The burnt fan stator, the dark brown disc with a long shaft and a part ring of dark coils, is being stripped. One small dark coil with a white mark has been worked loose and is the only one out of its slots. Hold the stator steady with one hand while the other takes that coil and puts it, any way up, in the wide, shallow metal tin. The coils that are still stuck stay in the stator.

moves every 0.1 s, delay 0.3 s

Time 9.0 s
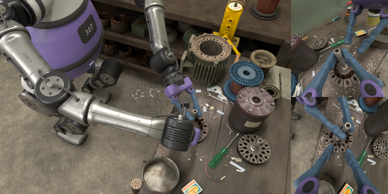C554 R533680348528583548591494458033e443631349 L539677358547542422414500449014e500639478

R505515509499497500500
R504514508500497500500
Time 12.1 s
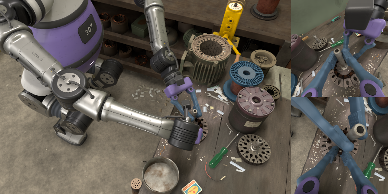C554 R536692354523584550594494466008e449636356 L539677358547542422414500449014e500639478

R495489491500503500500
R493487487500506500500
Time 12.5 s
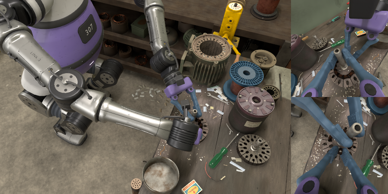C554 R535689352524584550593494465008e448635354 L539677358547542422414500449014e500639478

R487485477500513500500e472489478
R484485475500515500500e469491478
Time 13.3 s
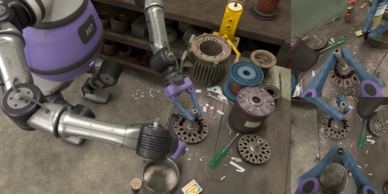C554 R524677334540584537574494434008e425629337 L539677358547542422414500449014e501639478

R487510481500516500500
R489514484500514500500
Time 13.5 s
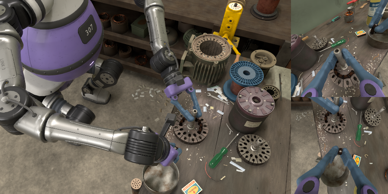C554 R519676327545584531563494423008e416629333 L539677358547542422414500449014e501639478

R491517487500510500500
R494520491500505500500
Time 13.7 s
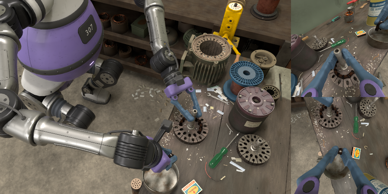C554 R517677324548584526556494417008e413629332 L539677358547542422414500449014e501639478

R495520494
R497519497
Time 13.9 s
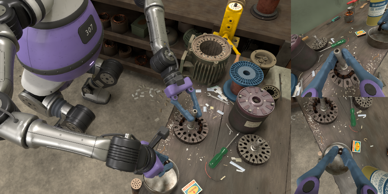C554 R514680320551584521546494412008e409629331 L539677358547542422414500449014e501639478

R498518498
R500516500
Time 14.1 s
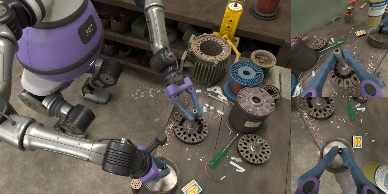C554 R513684318552584519542494410008e408631331 L539677358547542422414500449014e501639479

R500513500
R500509500
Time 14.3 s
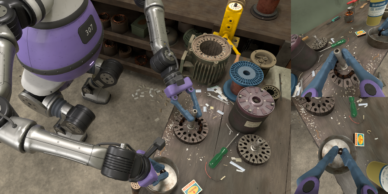C554 R512689317552584519542494409008e408632331 L539677358547542422414500449014e501639479

R500506500
hold
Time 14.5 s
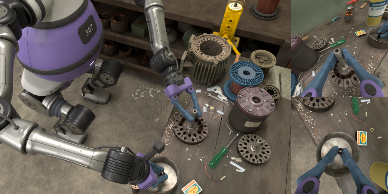C554 R512693317552584519542494410008e408634331 L539677358547542422414500449014e501639478

hold
R500500500500501500509
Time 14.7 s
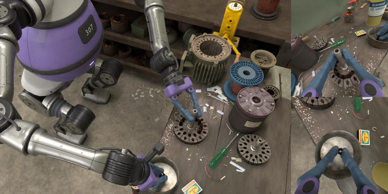C554 R512695317552584519542494410008e408635332 L539677358547542422414500449014e501639478

hold
hold
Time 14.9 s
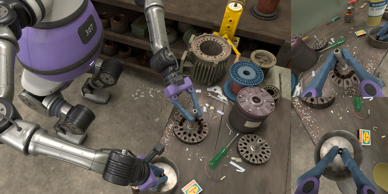C554 R512695317552584519542494410008e408635332 L539677358547542422414500449014e501639478

hold
R500500499500500500518
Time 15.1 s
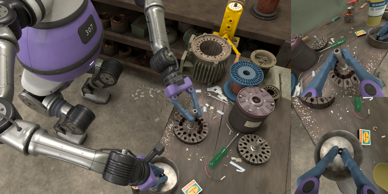C554 R512695317552584518542494409016e408635332 L539677358547542422414500449014e501639478

hold
hold
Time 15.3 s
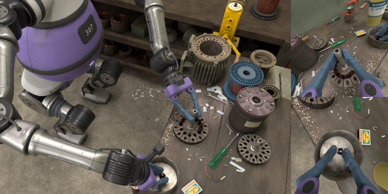C554 R512695317552584518542494409017e408635332 L539677358547542422414500449014e501639478

hold
R500499501
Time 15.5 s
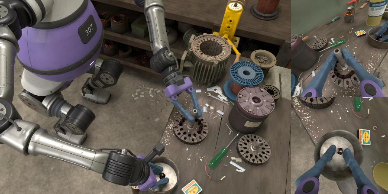C554 R512695316552584518541494409032e408635332 L539677358547542422414500449014e501639478

R500497501
R500493499
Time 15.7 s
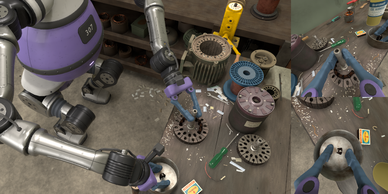C554 R512695316552584518541494409035e408635332 L539677358547542422414500449014e501639478

R499488499
R498482499
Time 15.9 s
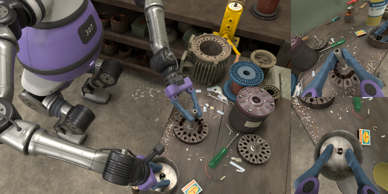C554 R512695317552584518542494409035e408635332 L539677358547542422414500449014e501639478

R496476500
R493471502
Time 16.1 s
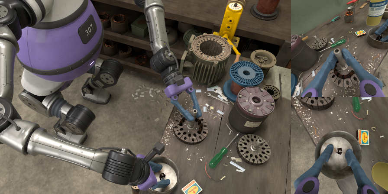C554 R512692316552583518541494409035e408634331 L539677358547542422414500449014e501639478

R490467503e487484496
R488464504500499501515 L501500501500500500514
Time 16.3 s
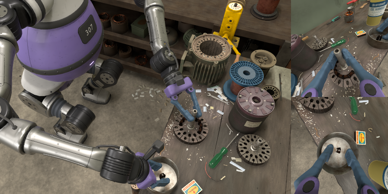C554 R511689316552584518541494409035e407633331 L539677358547542422414500449014e501639478

R485464505 L501500501500500500511
R483466505500500500535 L501500501500500500535
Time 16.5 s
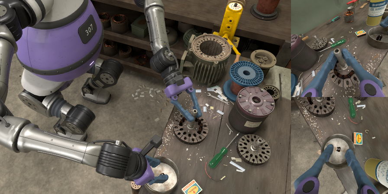C554 R509682317552583518541494409035e405631330 L539677358547542422414500449014e501639478

R482470506
R482475507500500500533 L499500500500500500525
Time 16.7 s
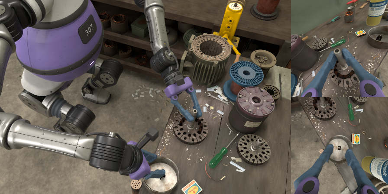C554 R506674318551584518542494409035e402627330 L540677358547542422414500449022e501639479

R485480506 L498498502
R488485504501500500515 L496496506500500500509
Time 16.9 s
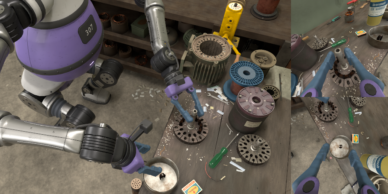C554 R502666319552584518542493409069e397625329 L540677358547542422414500449035e501639479

R492490503 L494493511
R495494503 L491489516501500500513
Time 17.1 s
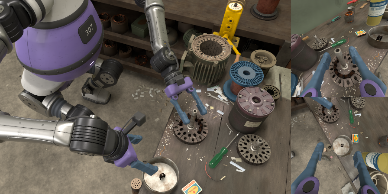C554 R498661320552584517541493409090e393623329 L540677358547542422414500449053e501639479

L487485522
R499500501 L483483527500500500514e520489530
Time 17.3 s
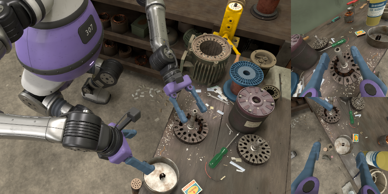C554 R496658321552584518541494409100e390622329 L539676360547542422414500449062e502639481

L483482529
L483482528500500501509
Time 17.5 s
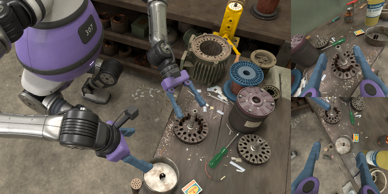C554 R495657322552584518541494409100e389622329 L535672365547542422414501449075e508637488

L485484524
L488488519500500500503
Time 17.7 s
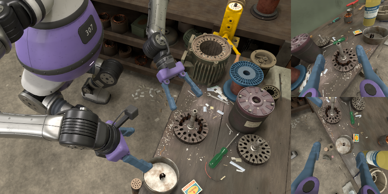C554 R495657322552584518542494409100e389622329 L532669370547542422414501449089e510636491

L492492512
L496495507
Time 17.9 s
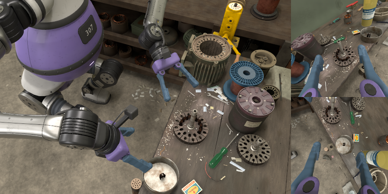C554 R495657322552584518542494409100e389622329 L529665376547542422414500448097e513634497

L499498504
hold
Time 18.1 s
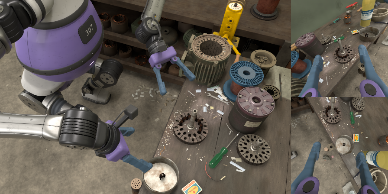C554 R495657322552584518542494409100e389622329 L526663380547542422414500448100e516633502

hold
L500500499
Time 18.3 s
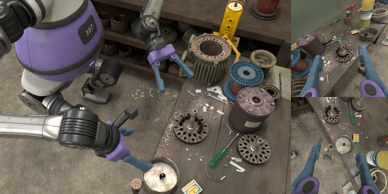C554 R495657322552584518542494409100e389622329 L526662381547542422414500448100e516632503

hold
hold
hold
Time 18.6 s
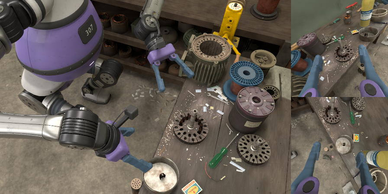C554 R495657322552584518542494409100e389622329 L526662381547542422414500448100e516632503

hold
hold
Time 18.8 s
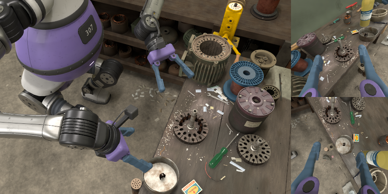C554 R495657322552584518542494409100e389622329 L526662381547542422414500448100e516632503

hold
hold
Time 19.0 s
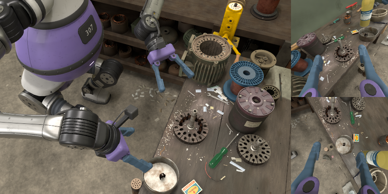C554 R495657322552584518542494409100e389622329 L526662381547542422414500448100e516632503

hold
hold
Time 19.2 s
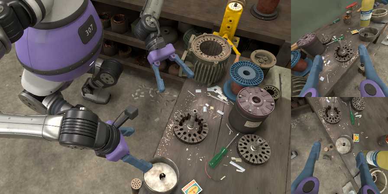C554 R495657322552584518542494409100e389622329 L526662381547542422414500448100e516632503

hold
hold
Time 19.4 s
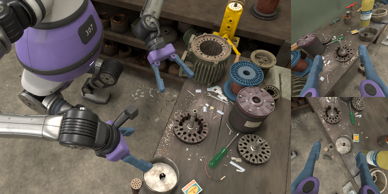C554 R495657322552584518542494409100e389622329 L526662381547542422414500448100e516632503

done
